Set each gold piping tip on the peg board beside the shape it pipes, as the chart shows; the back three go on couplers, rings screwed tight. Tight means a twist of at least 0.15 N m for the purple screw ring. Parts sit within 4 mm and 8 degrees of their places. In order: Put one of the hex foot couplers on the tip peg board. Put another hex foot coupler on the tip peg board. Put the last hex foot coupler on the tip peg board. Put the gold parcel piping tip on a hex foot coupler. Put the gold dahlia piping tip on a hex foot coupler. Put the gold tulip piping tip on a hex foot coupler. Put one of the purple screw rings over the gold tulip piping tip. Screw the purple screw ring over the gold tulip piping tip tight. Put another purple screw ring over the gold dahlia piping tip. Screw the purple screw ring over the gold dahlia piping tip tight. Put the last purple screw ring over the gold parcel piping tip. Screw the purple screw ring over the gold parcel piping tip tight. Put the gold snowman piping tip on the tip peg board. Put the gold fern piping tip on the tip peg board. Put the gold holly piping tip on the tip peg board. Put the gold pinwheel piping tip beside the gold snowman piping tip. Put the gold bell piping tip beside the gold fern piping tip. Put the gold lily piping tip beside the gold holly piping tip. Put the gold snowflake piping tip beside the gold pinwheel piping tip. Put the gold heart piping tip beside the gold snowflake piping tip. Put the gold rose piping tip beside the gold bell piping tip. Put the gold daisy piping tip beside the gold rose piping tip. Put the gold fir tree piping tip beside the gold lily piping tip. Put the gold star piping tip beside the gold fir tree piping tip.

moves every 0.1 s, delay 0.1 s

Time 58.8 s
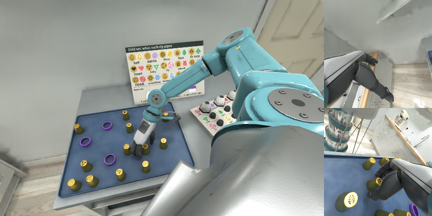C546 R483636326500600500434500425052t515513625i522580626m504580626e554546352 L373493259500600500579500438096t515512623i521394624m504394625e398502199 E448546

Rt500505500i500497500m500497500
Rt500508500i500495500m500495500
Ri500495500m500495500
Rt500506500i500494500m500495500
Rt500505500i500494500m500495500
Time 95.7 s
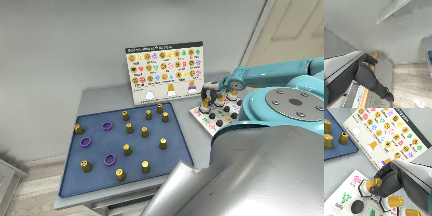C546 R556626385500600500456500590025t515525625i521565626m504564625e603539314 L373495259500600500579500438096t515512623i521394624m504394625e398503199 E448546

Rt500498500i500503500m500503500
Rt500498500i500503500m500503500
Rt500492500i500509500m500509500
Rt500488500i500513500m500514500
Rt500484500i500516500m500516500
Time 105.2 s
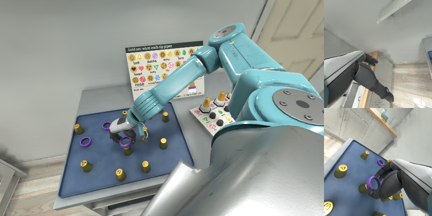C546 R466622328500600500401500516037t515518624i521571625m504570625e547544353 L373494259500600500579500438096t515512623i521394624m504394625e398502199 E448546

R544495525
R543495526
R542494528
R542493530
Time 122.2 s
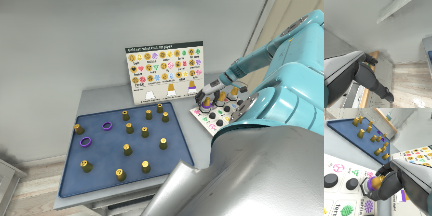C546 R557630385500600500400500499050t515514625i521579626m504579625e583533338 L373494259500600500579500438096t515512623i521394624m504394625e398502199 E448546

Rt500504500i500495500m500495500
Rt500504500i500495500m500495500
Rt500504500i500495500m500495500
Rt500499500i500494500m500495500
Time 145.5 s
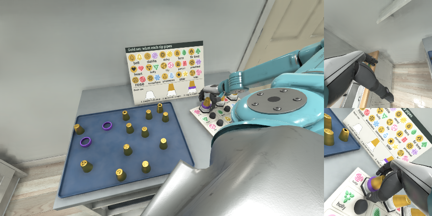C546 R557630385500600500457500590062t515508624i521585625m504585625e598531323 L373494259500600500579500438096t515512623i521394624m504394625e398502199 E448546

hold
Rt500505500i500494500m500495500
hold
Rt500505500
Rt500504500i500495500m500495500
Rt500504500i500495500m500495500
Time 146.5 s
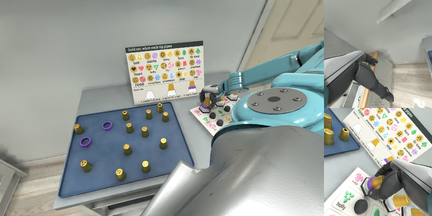C546 R557630385500600500457500590043t516517624i521574625m504575625e598531323 L373494259500600500579500438096t515512623i521394624m504394625e398502199 E448546

Rt500499500i500501500m500495500
Rt500505499i500496499m500499499
Rt501515497i500489498m501496498
Rt502525494i499484496m501494497
Rt502527493i499483496m501492498
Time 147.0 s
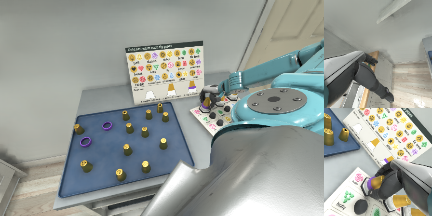C546 R557630385500600500457500590039t515518624i521573625m504572625e598531323 L373494259500600500579500438096t515512623i521394624m504394625e398502199 E448546

Ri499482496m500491498
hold
R500501501500502500500
R500501501500504500500
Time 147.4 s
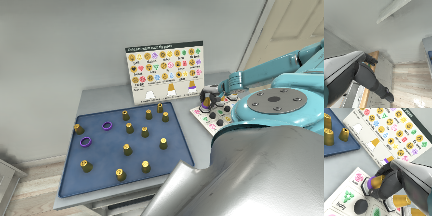C546 R557630385500600500457500590037t515519624i521572625m504571625e598531323 L373494259500600500579500438096t515512623i521394624m504394625e398502199 E448546

R500501500500507500500
R500501500500509500500
R500502501500509500500
R501502501500509499500
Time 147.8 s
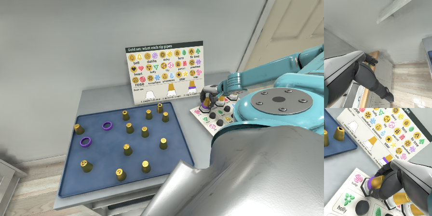C546 R556630385500600500467500594037t513519624i522571625m504571625e599534321 L373494259500600500579500438096t515512623i521394624m504394625e398502199 E448546

R501501501500510499500
R502501501500510500500t507527494i499484496
Rt509527494
R502501500500503500500
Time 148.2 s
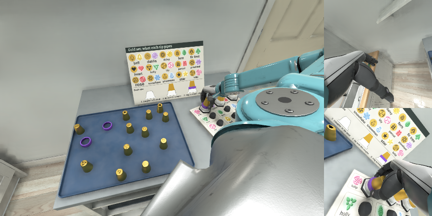C546 R556630385500600500477500597037t510519624i522570625m504572625e600535320 L373494259500600500579500438096t515512623i521394624m504394625e398502199 E448546

Rt511527493i498485496
hold
Rt512527493
hold
Rt513527493
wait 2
Rt507514498i498492498m500495499
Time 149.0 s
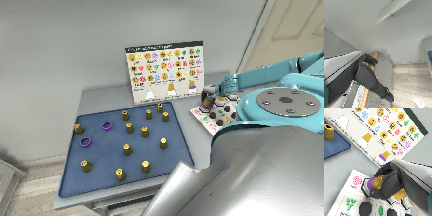C546 R557630385500600501479499598037t511519624i523571625m504572625e600535320 L373494259500600500579500438096t515512623i521394624m504394625e398502199 E448546

Rt499500500i500499500m500499500
Rt500499500i500501500m500501500
Rt500498500i500501500m500502500
Rt501498500i500502500m500502500
R500501500t500498500i500502500m500503500
Rt502493500i499509500m500508500
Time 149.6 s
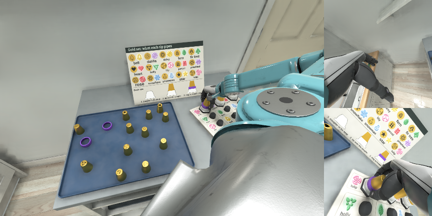C546 R557630385500600500480500598042t510516624i523573626m504574625e600535320 L373494259500600500579500438096t515512623i521394624m504394625e398502199 E448546

Rt503490500i499515499m500512500
Rt504492500i498511500
hold
Rt502499500i499500500
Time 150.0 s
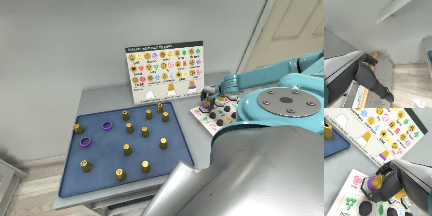C546 R557631385500600500480500598062t513508624i522586625m504585626e600536320 L373494259500600500579500438096t515512623i521394624m504394625e398502199 E448546

hold
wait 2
R500495500e502499497
R500488500
R500482500499500500500
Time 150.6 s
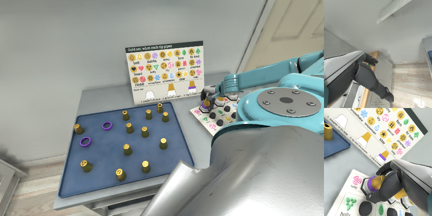C546 R557630385500600500480500598064t515507624i521586625m504586625e600535320 L373494259500600500579500438096t515512623i521394624m504394625e398502199 E448546

R501478500
R500475500
R498474500
R489479497500497500500
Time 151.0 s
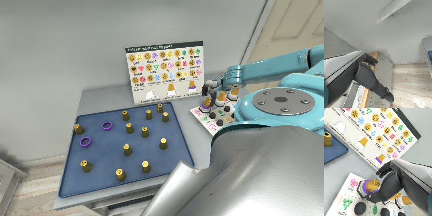C546 R557619385500600500480500598064t515507624i521586625m504586625e601529316 L373494259500600500579500438096t515512623i521394624m504394625e398502199 E448546

R478485493500493500500e500497499
R466491489500489500500
R459496486500487500500
R455500483500485500500
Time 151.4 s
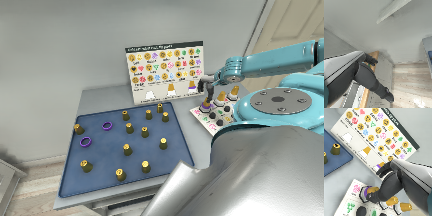C546 R548614383500600500471500596064t515507624i521586625m504586625e601528317 L373494259500600500579500438096t515512623i521394624m504394625e398502199 E448546

R454503482500485500500
R453505482500485500500
R452507483500484500500
R452506484500484500500
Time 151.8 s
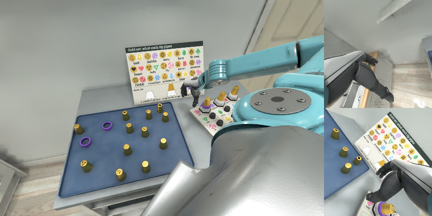C546 R529615375501600500451500587064t515507624i521586625m504586625e597531324 L373494259500600500579500438096t515512623i521394624m504394625e398502199 E448546

R452505484499484501500
R451504484500485501500
R451504484500485500500
R451505484500485500500
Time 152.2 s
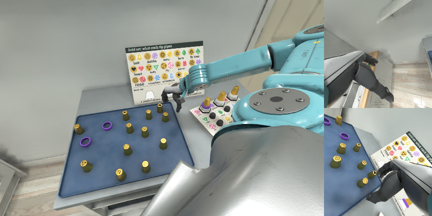C546 R508617368500600500432500573064t515507624i521586625m504586625e588537334 L373494259500600500579500438096t515512623i521394624m504394625e398502199 E448546

R451506484500484500500
R452506484500484500500
R453505483500485501500
R452504482500485501500e463513517
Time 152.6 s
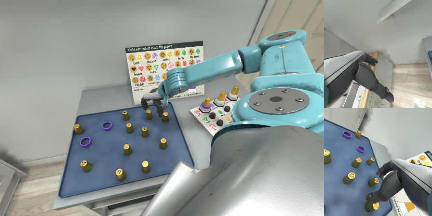C546 R487620362501600500417501556064t515507624i521586625m504586625e575544344 L373494259500600500579500438096t515512623i521394624m504394625e398502199 E448546

R452504483500485500500
R452504484500484500500
R453506484500484500500
R453505485500485501500
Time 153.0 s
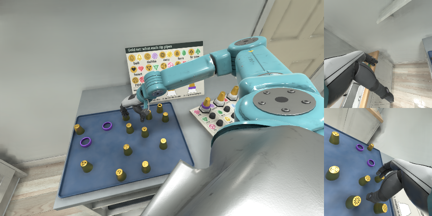C546 R466622354501600500406501535064t515507624i521586625m504586625e558550350 L373494259500600500579500438096t515512623i521394624m504394625e398502199 E448546

R453505484500485501500
R453505483500485501500
R453504483500485500500e452503500
R452503483500484500500
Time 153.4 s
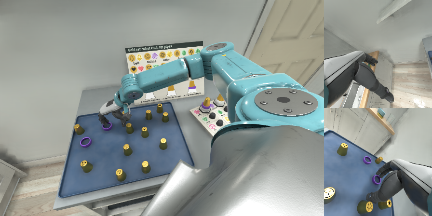C546 R446624347500600500401500513064t515507624i521586625m504586625e539555353 L373494259500600500579500438096t515512623i521394624m504394625e398502199 E448546

R452502484500484501500
R456503485500486501500
R461504487500488500500
R469506490500490500500
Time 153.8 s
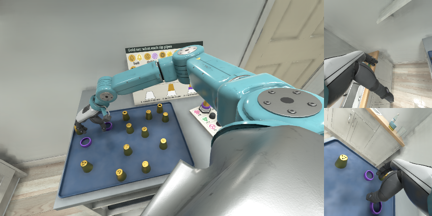C546 R424626340501600500401501488064t515507624i521586625m504586625e514557349 L373494259500600500579500438096t515512623i521394624m504394625e398502199 E448546

R476509492500492501500
R485515495501495501500
R492519497
R498519498
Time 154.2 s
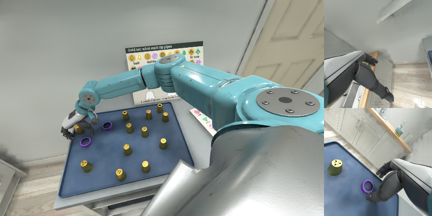C546 R415631337500600500402500478064t515507624i521586625m504586625e506562344 L373494259500600500579500438096t515512623i521394624m504394625e398502199 E448546

R500516500
R500512500
R500509500
R501508500
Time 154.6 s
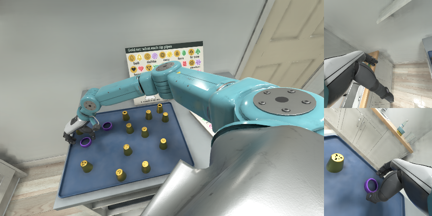C546 R415636336500600500402500479064t515507624i521586625m504586625e505565343 L373494259500600500579500438096t515512623i521394624m504394625e398502199 E448546

R501507500
hold
hold
hold
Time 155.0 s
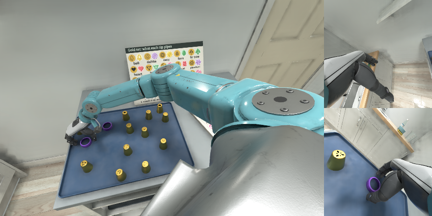C546 R415639336500600500402500479064t515507624i521586625m504586625e505566342 L373494259500600500579500438096t515512623i521394624m504394625e398502199 E448546

R500502501
R500503501
R500503500
R500502499
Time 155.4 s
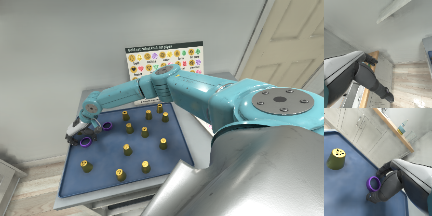C546 R415640337500600500402500479064t515507624i521586625m504586625e505566342 L373494259500600500579500438096t515512623i521394624m504394625e398502199 E448546

hold
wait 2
Rt500506500i500494500m500495500
hold
Rt500506500m500495500
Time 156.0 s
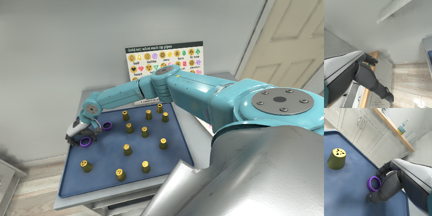C546 R415640336500600500402500479059t515509624i521583625m504584626e505567342 L373494259500600500579500438096t515512623i521394624m504394625e398502199 E448546

Rt500505500i500495500m500495500
Rt500504500i500495500m500495500
Rt500504500i500495500m500495500
Rt500504500i500495500m500495500
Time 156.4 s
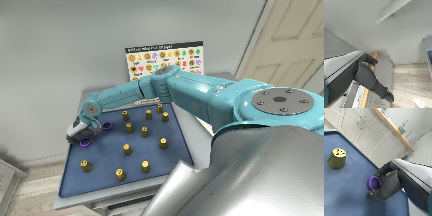C546 R415640336500600500402500479049t515515624i521578625m504579626e505567342 L373494259500600500579500438096t515512623i521394624m504394625e398502199 E448546

Rt500504500i500495500m500495500
Rt500504500i500495500m500495500
Rt500499500i500501500m500495500
Rm500494500
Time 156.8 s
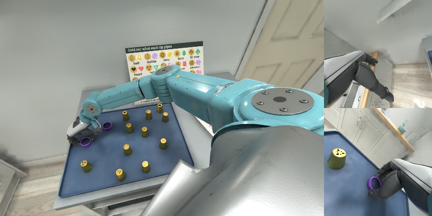C546 R415640336500600500402500479041t515517624i521573625m504573626e505567342 L373494259500600500579500438096t515512623i521394624m504394625e398502199 E448546

Rt500505499i500497499m500499499
Rt501514498i500491499m500498499
Rt501521496i500487498m500497498
Rm500494498
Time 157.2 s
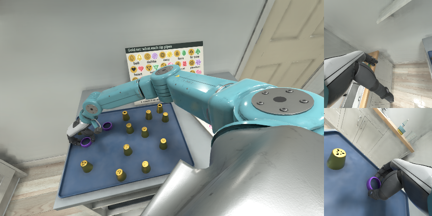C546 R415640336500600500402500479040t515518624i521573625m504572625e505567342 L373494259500600500579500438096t515512623i521394624m504394625e398502199 E448546

Rt501519496i499487497m500493498
R500495500e500494503
R501489500
R501482500
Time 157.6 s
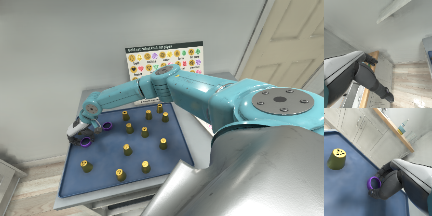C546 R415640336500600500402500479038t515519624i521572625m504571625e505566342 L373494259500600500579500438096t515512623i521394624m504394625e398502199 E448546

R502478500
R501473500
R503473501
R512478504499501500500
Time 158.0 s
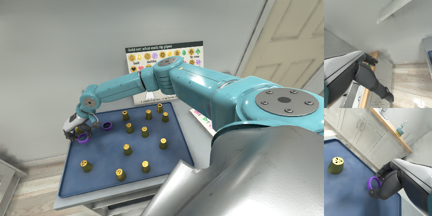C546 R416629336500600500402500479038t515519624i521572625m504571625e508559346 L373494259500600500579500438096t515512623i521394624m504394625e398502199 E448546

R524486508499502500500
R535492513500503500500e534489514
R542496517500503499500
R545498517500503499500
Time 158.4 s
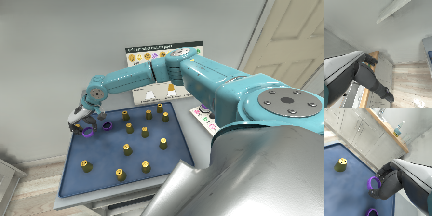C546 R425623340500600500402500481038t515519624i521572625m504571625e517556350 L373494259500600500579500438096t515512623i521394624m504394625e398502199 E448546

R547499517500504500500
R548498517499504500500
R548497518499504500500
R547496518500504499500
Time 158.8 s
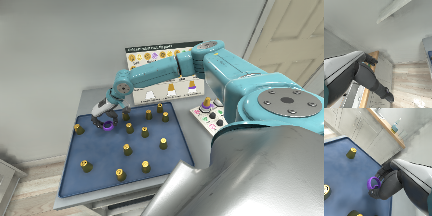C546 R447622348500600500401500488038t515519624i521572625m504571625e542552353 L373494259500600500579500438096t515512623i521394624m504394625e398502199 E448546

R547496518500504499500
R548495518500504499500
R548495518499504500500
R548496517499504500500
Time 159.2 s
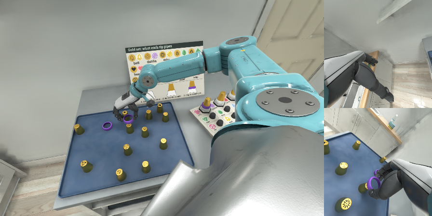C546 R465620355500600501400500493038t515519624i521572625m504571625e557549351 L373494259500600500579500438096t515512623i521394624m504394625e398502199 E448546

R548496517500503500500
R548495518500503499500
R548495518500504499500
R548495518500504500500
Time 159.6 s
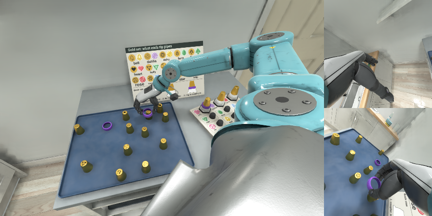C546 R486618362500600500400500498038t515519624i521572625m504571625e573544344 L373494259500600500579500438096t515512623i521394624m504394625e398502199 E448546

R548495518500504500500
R547495519500504499500
R547496519499504499500e522494482
R547495519499504500500
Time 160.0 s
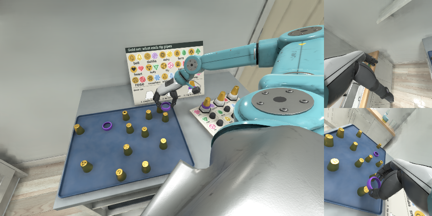C546 R506616370500600500400500504038t515519624i521572625m504571625e585539336 L373494259500600500579500438096t515512623i521394624m504394625e398502199 E448546

R547494519500504500500
R548495518500504499500
R549496517500504499500
R548496517500504500500
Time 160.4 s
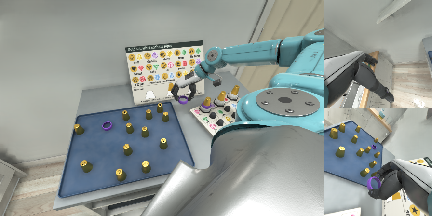C546 R529613378500600500401500511038t515519624i521572625m504571625e594536327 L373493259500600500579500438096t515512623i521394624m504394625e399501199 E448546

R546497517500504500500
R546498518500504500500
R547499518500504499500
R549499518500504499500
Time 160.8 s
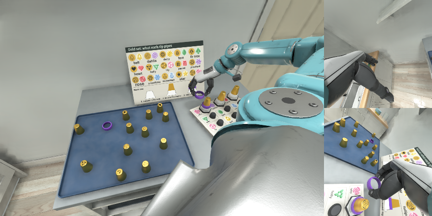C546 R547612385500600500401500516038t515519624i521572625m504571625e597536324 L373493259500600500579500438096t515512623i521394624m504394625e399501199 E448546

R549498518500504499500
R544499516500504500500
R537500513500503500500
R531503510500503499500
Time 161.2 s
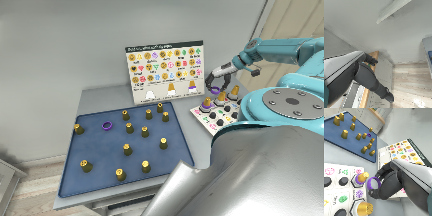C546 R567611392499600500402500522038t515519624i521572625m504571625e597538325 L373493259500600500579500438096t515512623i521394624m504394625e399501199 E448546

R525507509
R516514506500501499500e493511508 Le499500500
R508519504
R503520502
